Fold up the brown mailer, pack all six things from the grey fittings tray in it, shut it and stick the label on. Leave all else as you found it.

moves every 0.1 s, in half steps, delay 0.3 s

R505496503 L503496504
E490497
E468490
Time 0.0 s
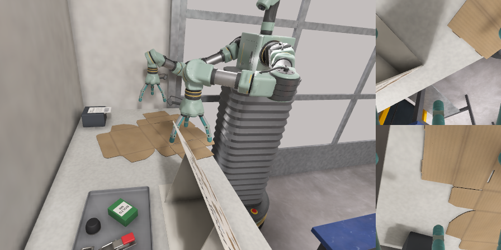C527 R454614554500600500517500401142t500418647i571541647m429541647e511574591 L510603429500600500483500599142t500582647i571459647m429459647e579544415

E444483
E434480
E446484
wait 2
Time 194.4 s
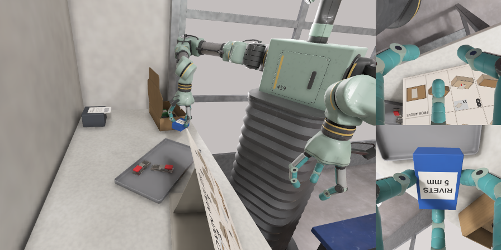C527 R502610474500600499445500584054t500464646i530517646m470517646e503534543 L588593354500600500537501407053t500534647i530483647m470483647e647542317

R462498634500422500500
R456500625502424500500
R452504616502432502500e558494533
R453512601502452502500e539498521
R460522584
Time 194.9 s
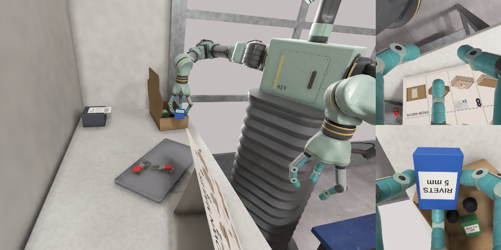C527 R497610504501600499410501544054t500464646i530517646m470517646e530540566 L588593354500600500537500407053t500534647i530483647m470483647e647542317

R472538555
R487554529
R496568511
R502574502e477514486
R504576499e475508487
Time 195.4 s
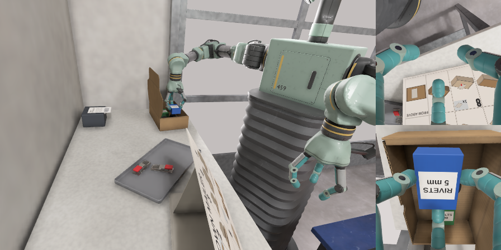C527 R488614524501600499401501514054t500464646i530517646m470517646e538539571 L588593354500600500537500407053t500534647i530483647m470483647e647542317

R504572499e468502482
R504558501t500513496m512491496e468494482
R502540502t500510497i490493497m509493497e473490485
R502522500t500503499i496498499m503498499e479492488
Rt500499500i501500500m500501500e486492493
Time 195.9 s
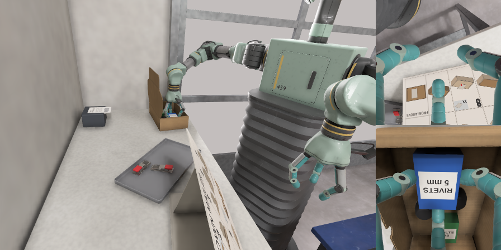C527 R487629525500600500401500514054t500464646i530517646m470517646e534540569 L588593354500600500537500407053t500534647i530483647m470483647e647542317

Rt500498500i502501500m498501500
Rt500497500i503501500m497502500
Rt500497500i503501500
Ri502501500
Rm498501500
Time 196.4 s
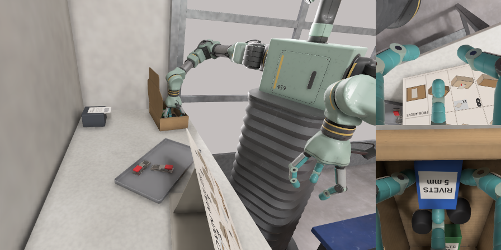C527 R487635525500600500401500514057t500462646i532518646m469518646e531539567 L588593354500600500537500407053t500534647i530483647m470483647e647542317

Ri501501500m498501500
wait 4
R504496499i500501500
hold
hold
R504496499
hold
hold
R502468500
R502438500
R502414500
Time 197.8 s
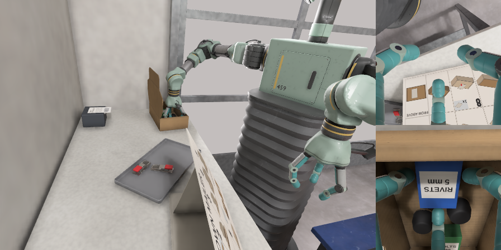C527 R488635525500600500401500514065t500460646i535520646m465520646e531539567 L588593354500600500537500407053t500534647i530483647m470483647e647542317

R507410494t500502500i498499500m502499500
R522422467500508500500t500504500i495497500m504498500
R539438431500520500500t500502500i498499500m502499500e491502494
R553460398500538500500t500504499i495497499m505497499
R559476378500552500500t500499500i501500500m499500500
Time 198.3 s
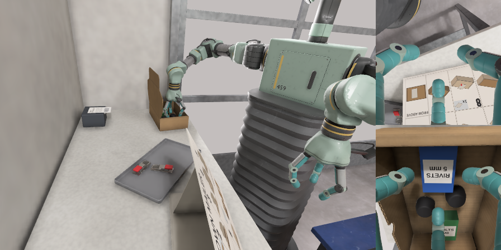C527 R488624525500600500401500514064t500460646i535520646m465520646e535537570 L588593354500600500537500407053t500534647i530483647m470483647e647542317

R557488368500560500500t500499500
R554496361500564500500
R542498353500564500500m499501501
R530500347498566500500
R513500342498566500500
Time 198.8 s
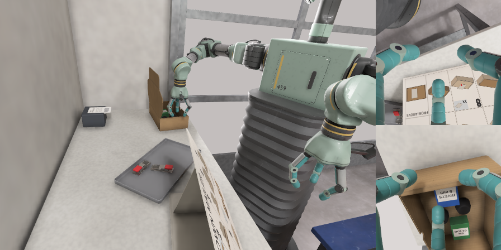C527 R496616506500600500408500538058t500462646i532518646m468518646e528537566 L588593354500600500537500407053t500534647i530483647m470483647e647542317

R501500343498566500500e380488341
R489500343498566500500e397490333
R479500345498566500500
R472502351498566500500
R467504356498566498500
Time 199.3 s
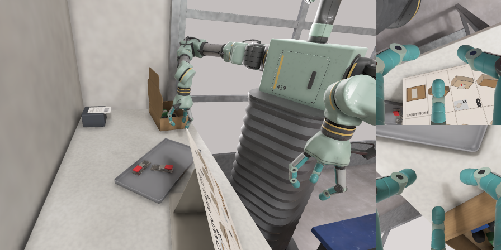C527 R501617475499600500434499575060t500462646i532519646m467519647e503536542 L587593354500600500537500407053t500534647i530483647m470483647e647542317

R463504365500564500500
R462506373500564500500
R465508387500564500500
R468512400498562500500
R474516422498544500500
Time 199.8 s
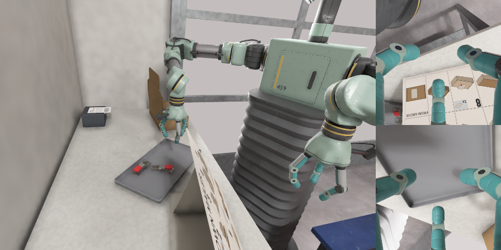C527 R494618445500600500474500597060t500462646i532519646m467519647e488536511 L588593354500600500537500407053t500534647i530483647m470483647e647542317

R480520443498524502500
R489516467
R495508485
hold
hold
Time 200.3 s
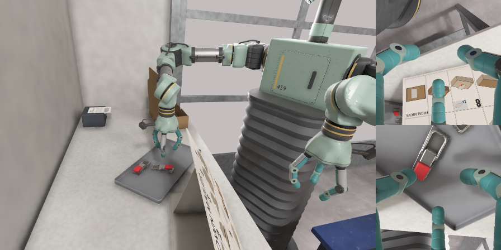C527 R487621425500600501511499599060t500462646i532519646m467519647e486540492 L588593354500600500537501407053t500534647i530483647m470483647e647542317

hold
hold
hold
R500498502
hold
R501498504
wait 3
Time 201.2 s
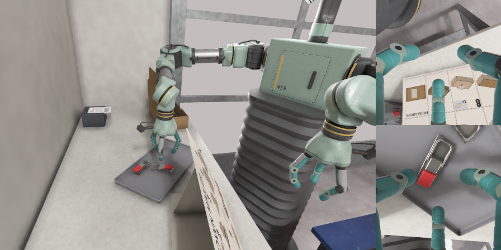C527 R486622423500600500512500599060t500462646i532519646m467519647e486541490 L588593354500600500537501407053t500534647i530483647m470483647e647542317

R500520500500498500500
R500544500500494498500
R500564500
R500570500500494500500
R498562500
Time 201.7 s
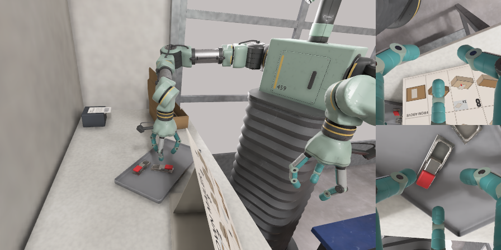C527 R486624423500600500511500599060t500462646i532519646m467519647e486542490 L588593354500600500537501407053t500534647i530483647m470483647e647542317

R500550500
R500530502
hold
hold
Rt500503500i497498500m504498500
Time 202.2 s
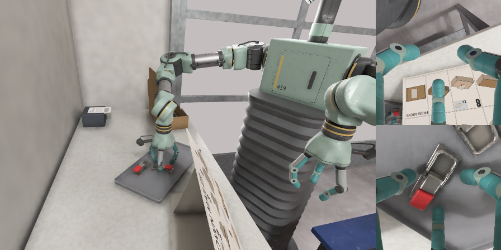C527 R485637423500600500508500600060t500462646i532519646m467519647e487549488 L588593354500600500537501407053t500534647i530483647m470483647e647542317

R502498500t500511500i490494500m511494500
Rt500511500
Rt500511500i490494500m511494500
Rt500499500i490494500m511494500
Rt500497500i490494500m511494500
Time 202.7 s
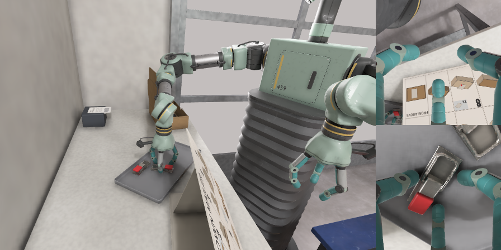C527 R485638423500600500508500600047t500468646i528516646m473516647e487550487 L588593354500600500537501407053t500534647i530483647m470483647e647542317

Rt500502499i497497499m501499499
Rt500510498i496497496m504497496
Rt500515496i492494494m509494493
Rt500516495i487491492m513492492
R502496502i489491494m510493494
